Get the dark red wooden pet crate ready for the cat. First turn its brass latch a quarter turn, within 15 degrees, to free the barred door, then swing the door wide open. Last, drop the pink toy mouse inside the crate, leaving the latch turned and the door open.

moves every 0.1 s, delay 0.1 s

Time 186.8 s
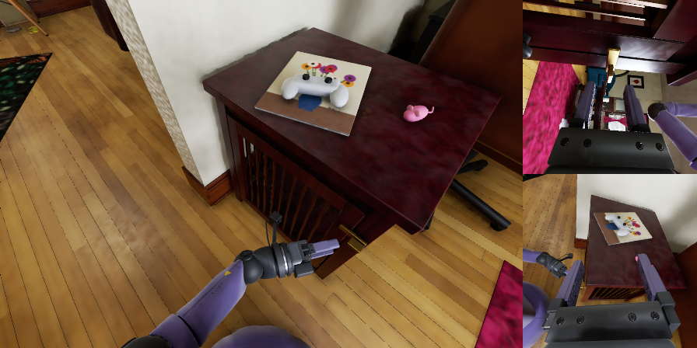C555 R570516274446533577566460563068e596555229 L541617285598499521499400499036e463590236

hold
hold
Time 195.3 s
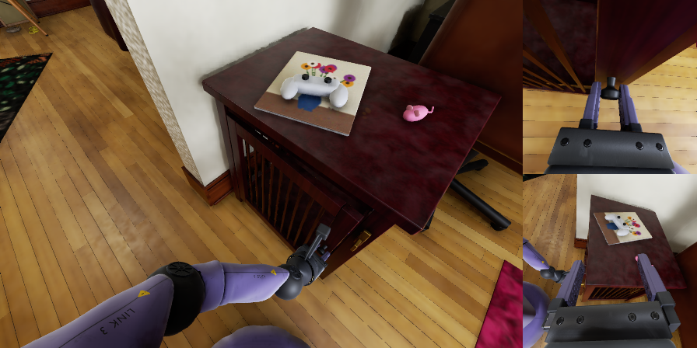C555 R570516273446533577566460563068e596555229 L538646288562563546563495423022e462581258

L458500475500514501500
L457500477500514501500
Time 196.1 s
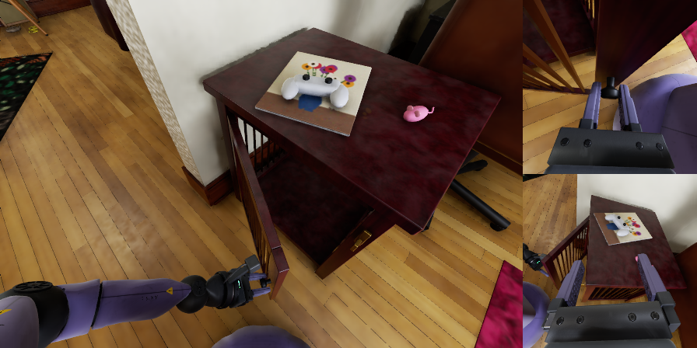C555 R570516273446533577566460563068e597556229 L499645270577563514523494403022e425576245

L453503496501512501500
L461503498501510501500
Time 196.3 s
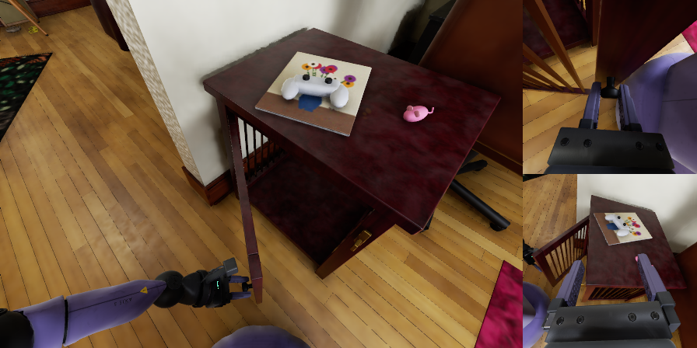C554 R570516274446533577566460563068e597556229 L488645269578562506512494401022e421574241

L477502500501505501500
hold
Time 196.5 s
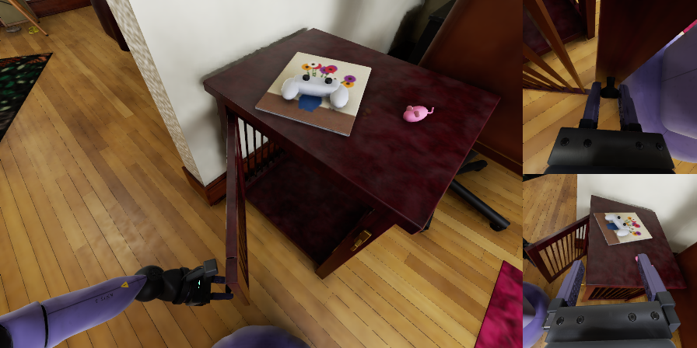C554 R570516274446533577566460563068e597556229 L481645268578562500505494400022e420573240

hold
hold
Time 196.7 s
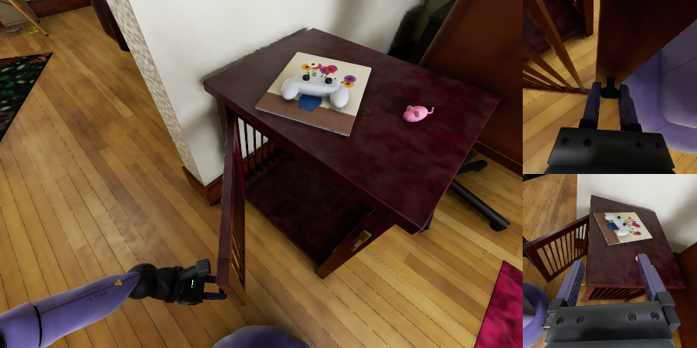C554 R570517274446533577566460563068e597556230 L480645268578562500505494400022e420573240

L499502501501499501516
hold
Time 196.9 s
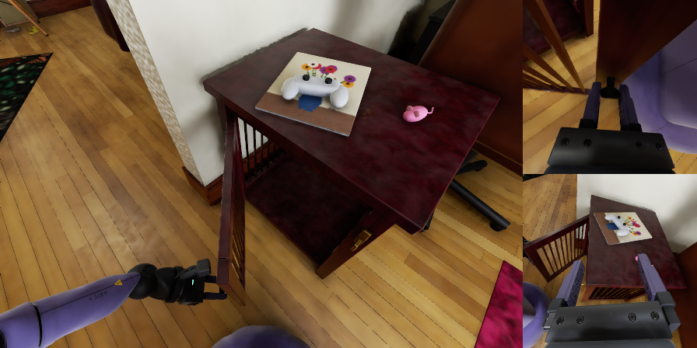C554 R570517274446533577566460563068e597556230 L480646269578563500505494400024e420573240

hold
hold
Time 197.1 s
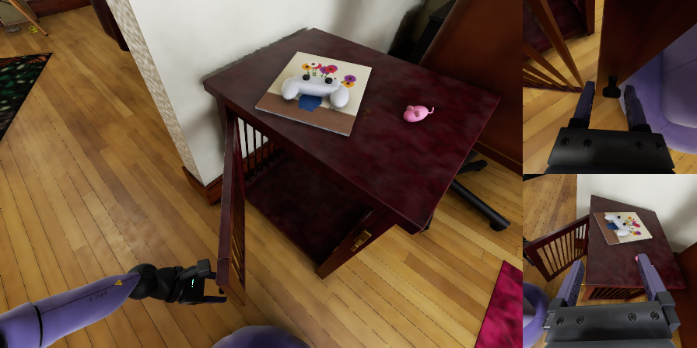C555 R570516274446533577566460563068e597556229 L480646269578563501505495400038e420573240

L494495499500500500517
L484486499
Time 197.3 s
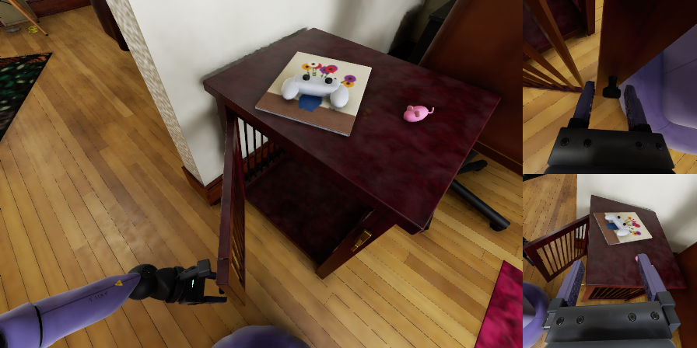C555 R570516274446533577566460563068e597556229 L479645269578563501506495400052e419573239

L480476505502494500500
L482467514504484499500
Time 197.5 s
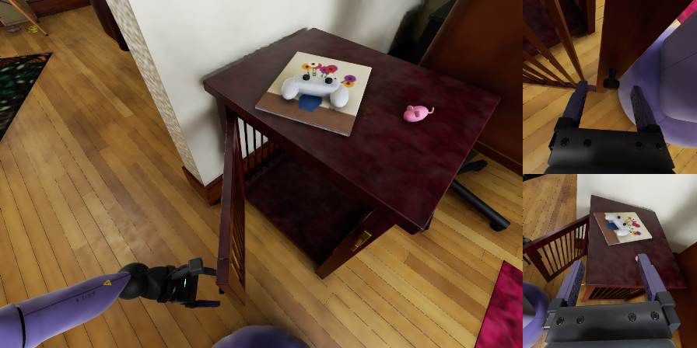C555 R570516274446533577566460563068e597556229 L475640269577563504509496401055e415568238

L486461521505477498500
L490458524505474497500
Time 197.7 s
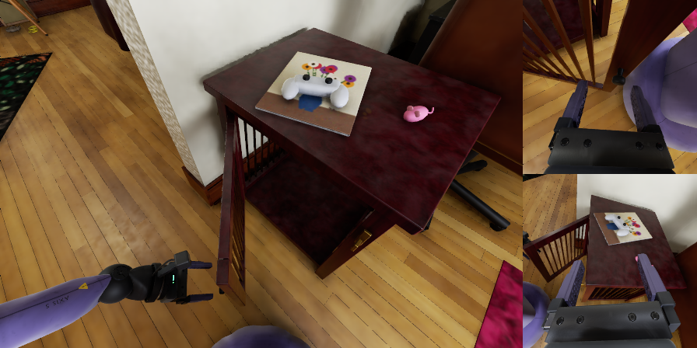C555 R570516274446533577566460563068e597556229 L471632274576562520526499403055e410562234

L492458526505473497500
L494458528504473497500
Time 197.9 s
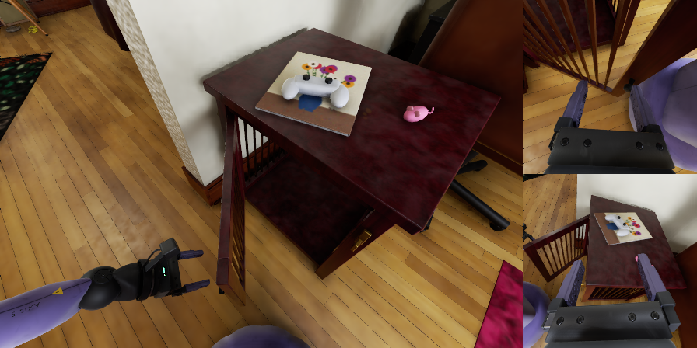C555 R570516274446533577566460563068e597556229 L469623280571560537545502411055e407557232

L497456529504473497500
L498455530504472496500
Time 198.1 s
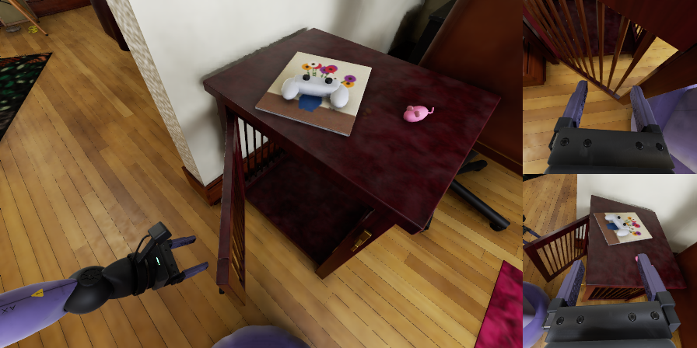C555 R570516274446533577566460563068e597556229 L469613286563557552562503422055e405551234

L499455530503472495500
L502455530501473496500
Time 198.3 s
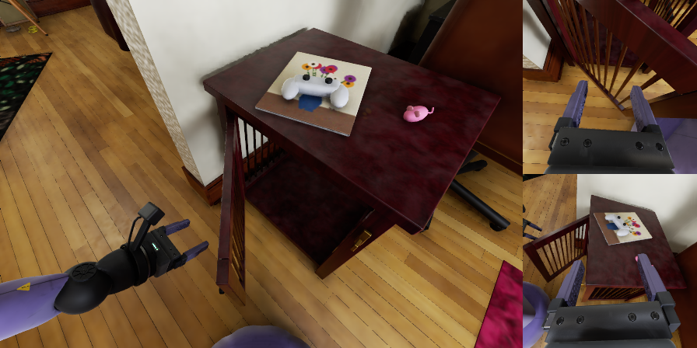C555 R570516274446533577566460563068e597556229 L468604293552554566577502437055e404548236

L508458530498473497500
L515463529495474498500
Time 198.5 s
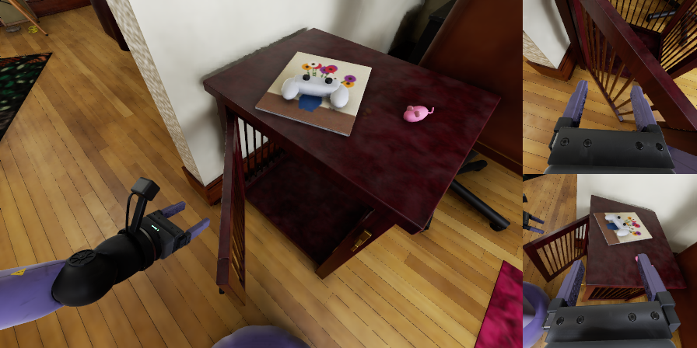C555 R570516274446533577566460563068e597556229 L470594300539554574589499454055e405549240

L522471528492476500500
L528481525488478502500
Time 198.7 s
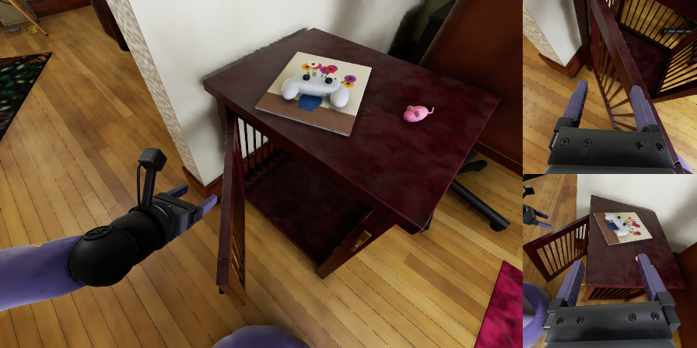C555 R570516274446533577566460563068e597556229 L475588306525559577596497471055e411553250

L527496520486481504489
L523513513488485505500
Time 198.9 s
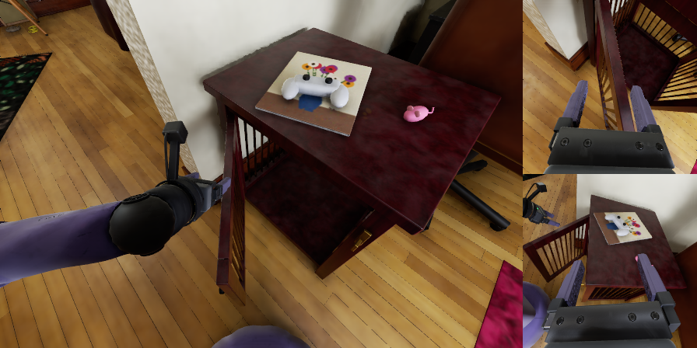C555 R570516274446533577566460563068e597556229 L481587311512568572599497486055e421558261

L514524506492491504500
L504527501
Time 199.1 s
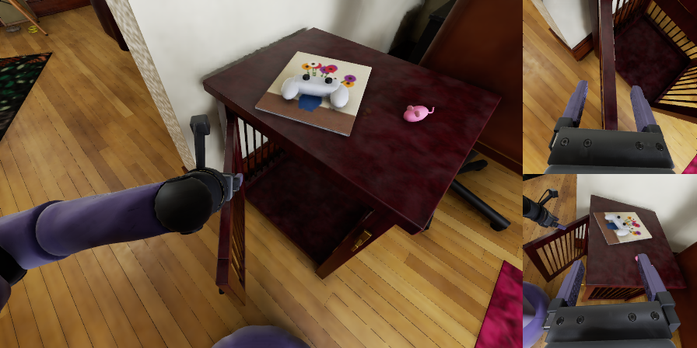C555 R570516273446533577566460563068e596556229 L484592313504573568600500493044e428561265

L493521498500502499500
L482510498500505499500
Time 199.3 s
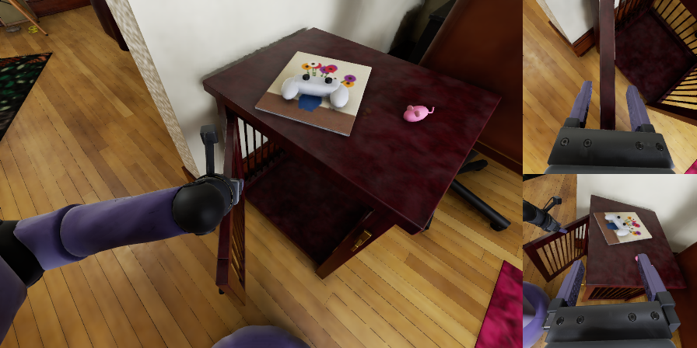C555 R570516273446533577566460563068e596556229 L483598312505573568600500493044e427562264

L471502499500508500500
L462499501500511500500
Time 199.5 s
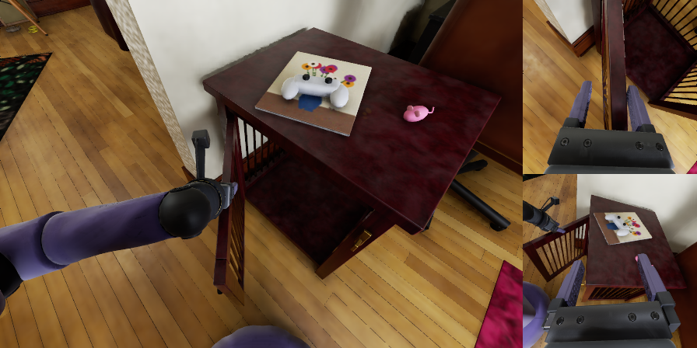C555 R570516273446533577566460563068e596556229 L477598312509573567599500487044e420560260

L458500505500514500500
L458500508500515500500
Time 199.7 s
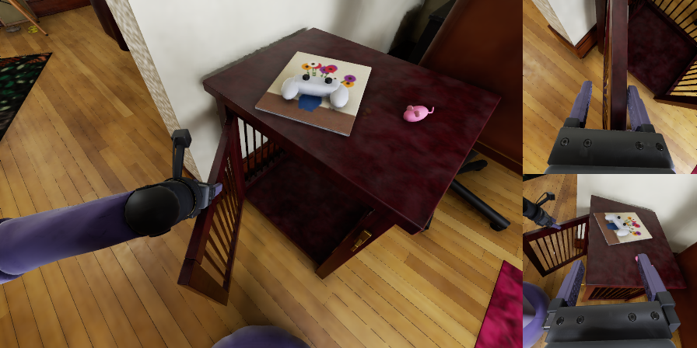C555 R570516273446533577566460563068e597556229 L468598313516574566597500476044e413554254

L458499512500513500500
L458499516500509500500
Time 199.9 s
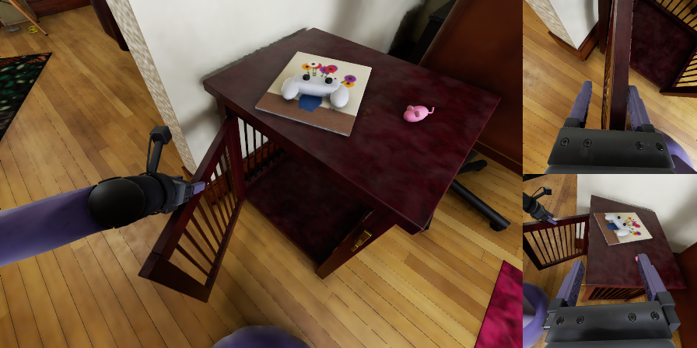C555 R570516273446533577566460563068e597556229 L459598316523574563594500466044e408548249

L460498519501505500500
L464498520501501500500
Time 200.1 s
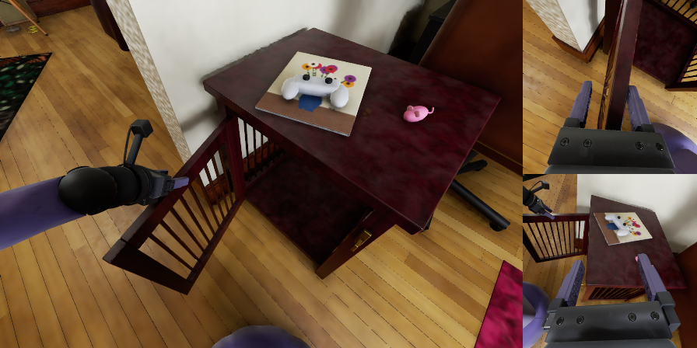C555 R570516273446533577566460563068e597556229 L450598320526574562592499462044e407545247

L470499519501498500500
L477499517501497500500
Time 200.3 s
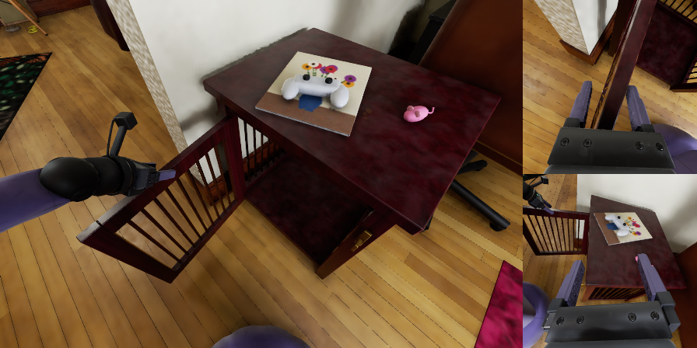C555 R570516273446533577566460563068e597556229 L443598325526573563593499463044e407544248

L485499511500497501500
L494499504
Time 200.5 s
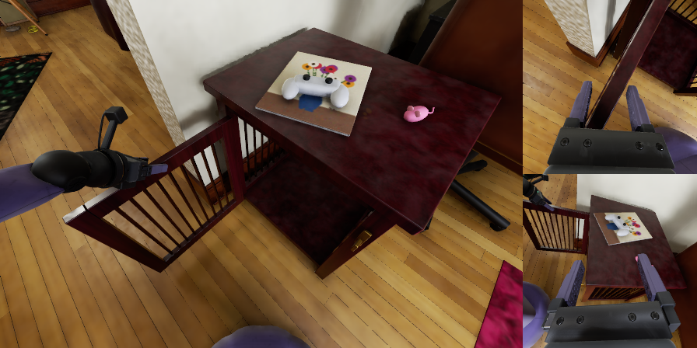C555 R570516273446533577566460563068e597556229 L439598328524573564594500465044e407544249

hold
hold
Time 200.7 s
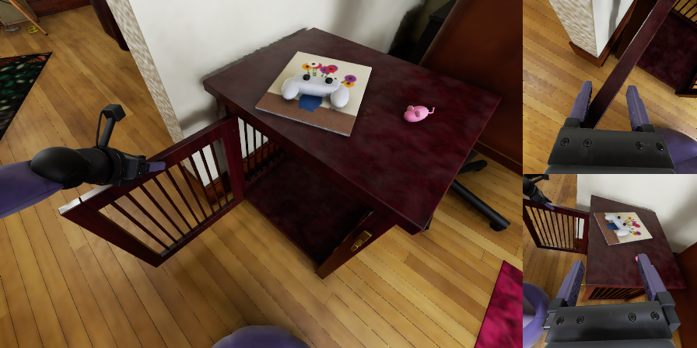C555 R570516273446533577566460563068e597556229 L439598328524573564594500465044e407544249

hold
hold
L502500498
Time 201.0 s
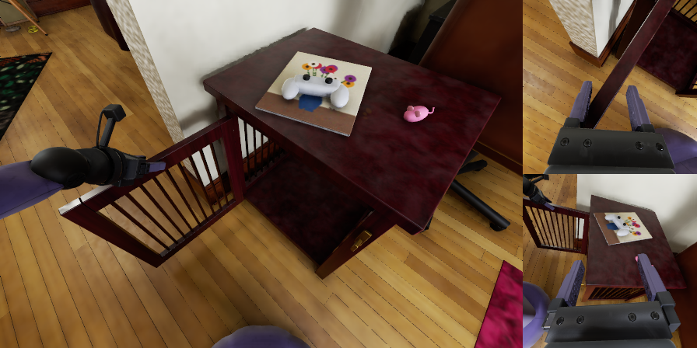C555 R570516273446533577566460563068e597556229 L439598328523573564594500465044e407544249

hold
hold
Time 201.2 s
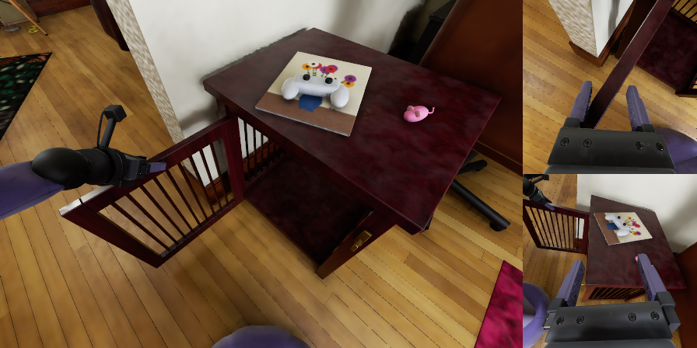C555 R570516273446533577566460563068e597556229 L440598328523573564594500465044e407544249

hold
R499507520496503509500 L500483499500500500524
R497514541492506519500 L501465498
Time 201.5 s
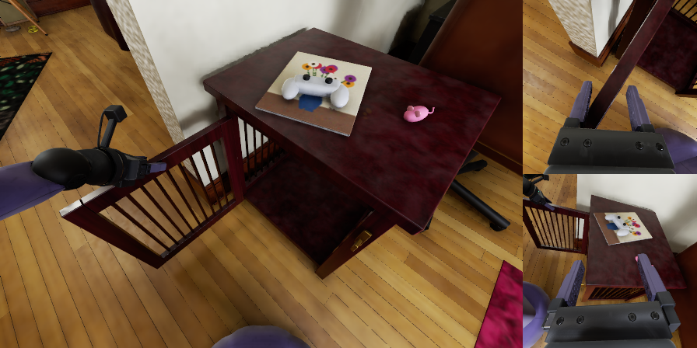C555 R570517275446532577567461563068e596557229 L440597328523573564594500465044e407543248

R497517547489507521500 L500461495
R497516547488508521500 L498461491
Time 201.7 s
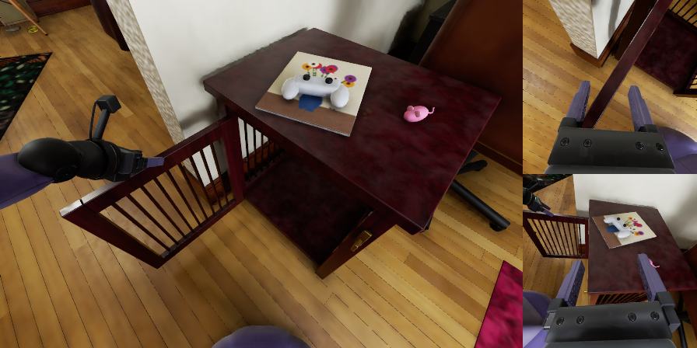C555 R570520285444529578575478562068e595559229 L440589327523573564594500465063e405540246

R497515548487509520500 L496462487
R497514548485510519500 L496466485
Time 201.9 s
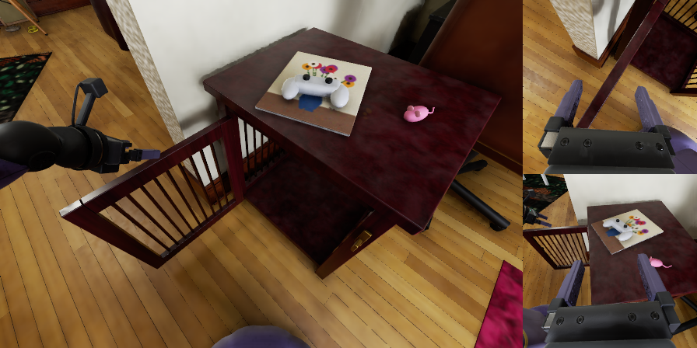C555 R569524296444528578580496559068e596557230 L439580325523573564594500466068e404537243

R499513546483513517500 L498479490
R499513544481515516500e511462510 L499493496
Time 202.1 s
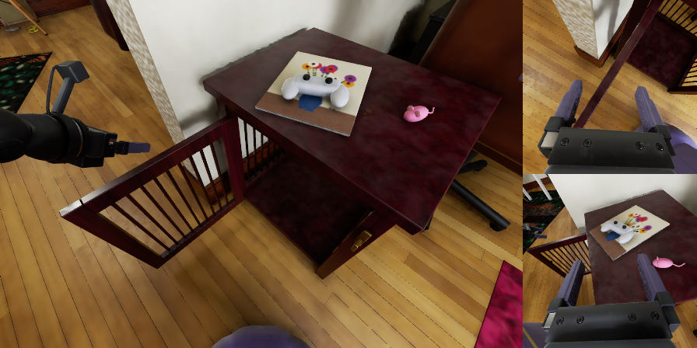C555 R568527307446531578584515552068e598551232 L438574322523573564594500466068e403535240

R502513537481516513500e508461512
R507512527482518510500e501479518
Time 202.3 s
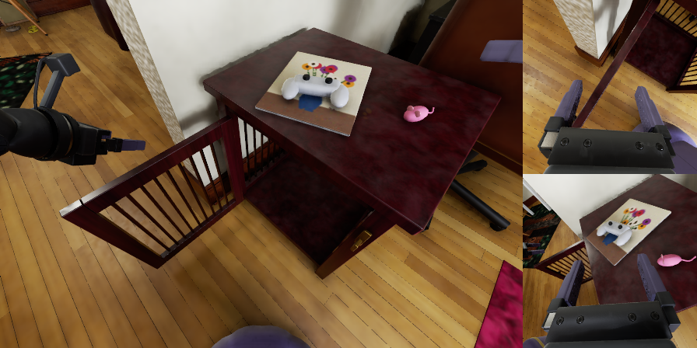C555 R568530317450537579586532539068e600542235 L438573322523573564594500465068e403535240

R508511521483519507500e493497529
R506511520482521504500
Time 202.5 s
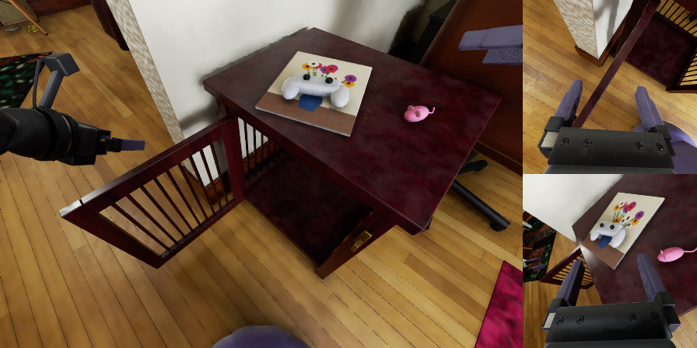C555 R569533323458545579588542523068e599541240 L438573322523573564594500465068e403535240

R506512519482523501500
R507512516484523497500
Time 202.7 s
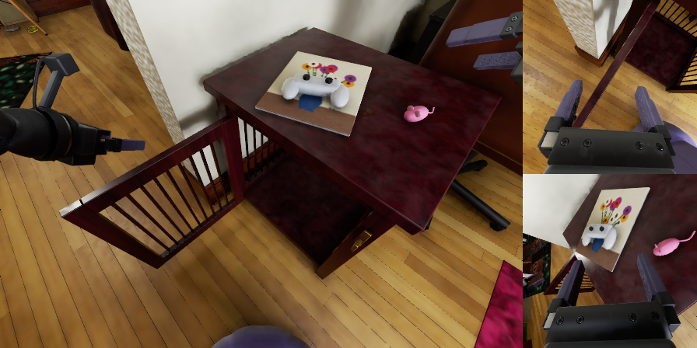C555 R571536327470555578589546502068e596542247 L438573322523573564594500465068e403535240

R507512514486523494500
R507513512487523492500
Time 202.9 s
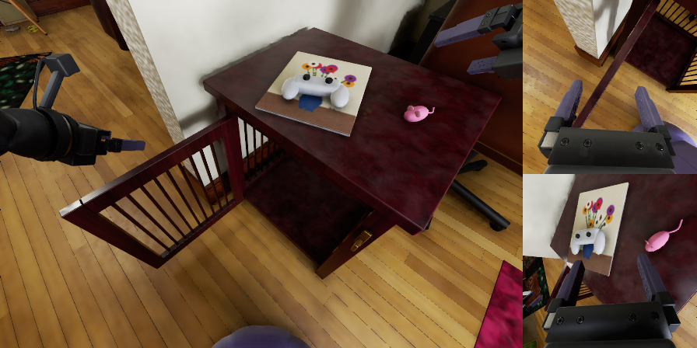C555 R572539331484565574589542482068e593541254 L438573322523573564594500465068e403535240

R507513510489522491500
R508514508491522489500
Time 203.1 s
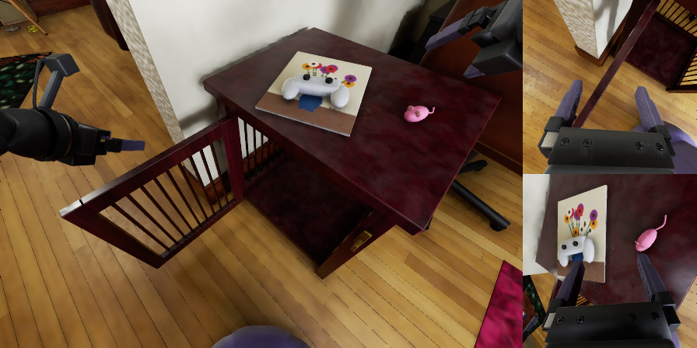C555 R574542334501572569586534463068e590540259 L438573322523573564594500465068e403535240

R510517508492522487476 L501499499
R511521508494521486500
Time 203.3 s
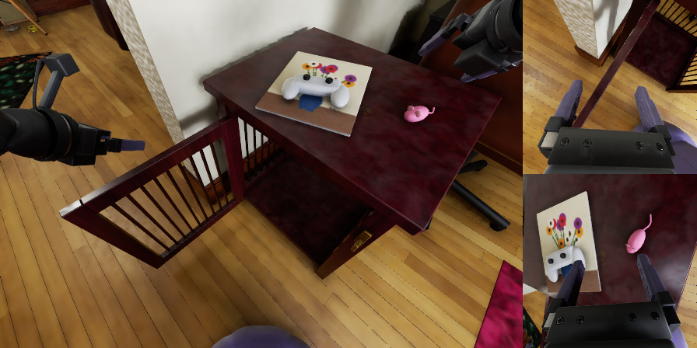C555 R576546336518576562582524447068e586540264 L438573322523573564594500465068e403535240

R512524508496520485500e483501517
R514528508497519484500e485500514
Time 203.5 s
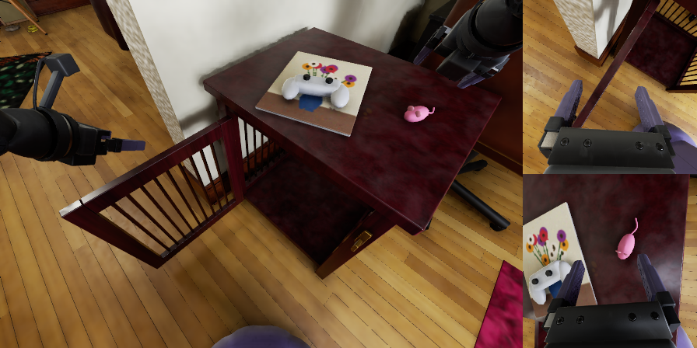C555 R578551338535576555574513434061e583540267 L438573322523573564594500465068e403535240

R514527507498515486500e486501511
R508515503500508492500e491501507
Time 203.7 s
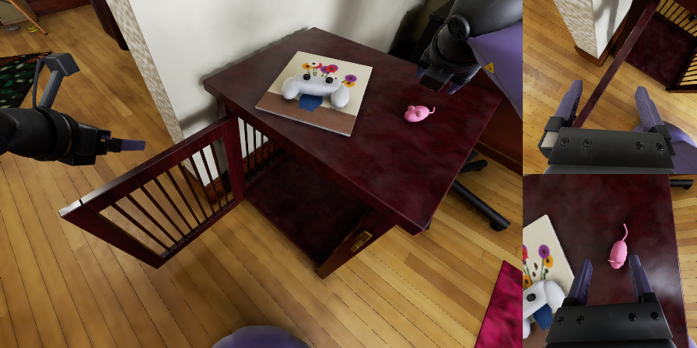C555 R582557340551572547566503425044e580540269 L438573322523573564594500465068e403535240

hold
hold
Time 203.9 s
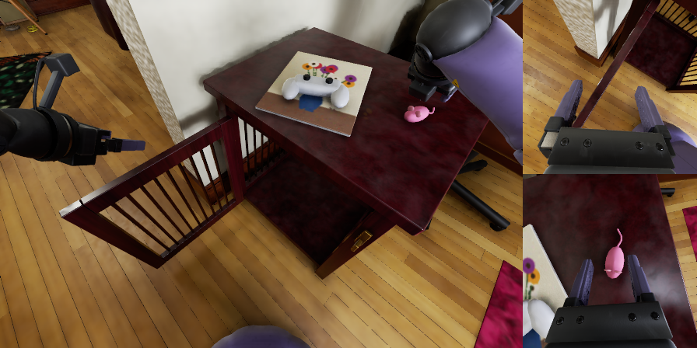C555 R583560341556570545563500422044e580540269 L438573322523573564594500465068e403535240

hold
hold
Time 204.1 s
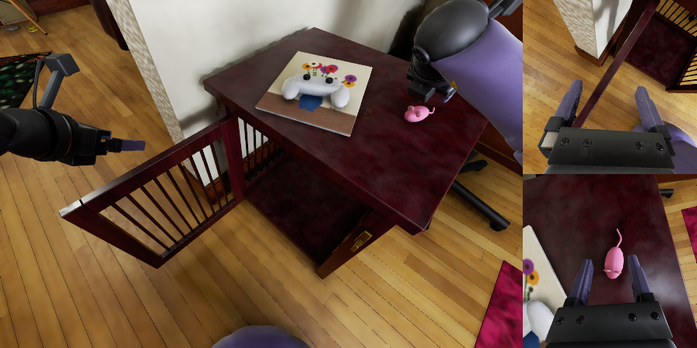C555 R583560341556569545563500422044e580540270 L438573322523573564594500465068e403535240

hold
R501499498
L500498500
hold
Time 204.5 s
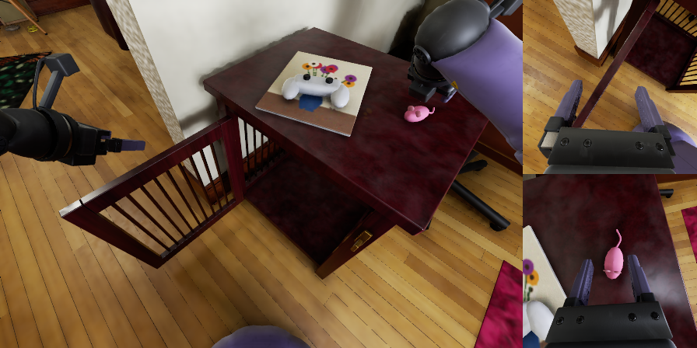C555 R583560341556569545563500422044e580540269 L438573322524573564594500465068e403535240

hold
R500506498500508499510e491498507
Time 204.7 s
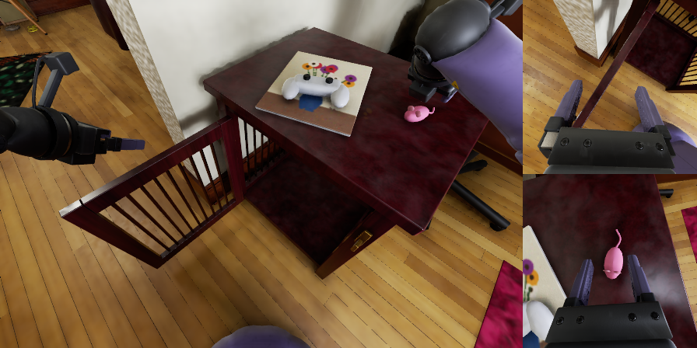C555 R583560341556569545563500422044e580540269 L438573322524573564594500465068e403535240

R500514498500515498500e485497512
R502521500501514498500e486499510
